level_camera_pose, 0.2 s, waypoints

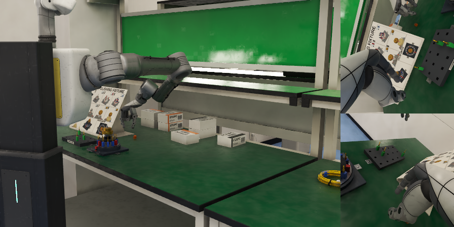R -226 424 2009, -4 100 -9, -91 0 40, 20, tips 14 24 134, 17 75 135, 7 47 80, -11 44 71. L -608 335 2042, -13 86 49, -91 9 -40, 10, tips 15 -32 134, 17 -70 135, 7 -47 80, -11 -44 71. Base. Camera 515, 0 18 98, 100 0 0
R444606752496600491409500540020t500500500i500500500m500500500r500500500 L348584760487586549409509460010t500500500i500500500m500500500r500500500 B500500500

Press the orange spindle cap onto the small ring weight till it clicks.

R448609761495599491416500555019t501503500i500499500m500501500
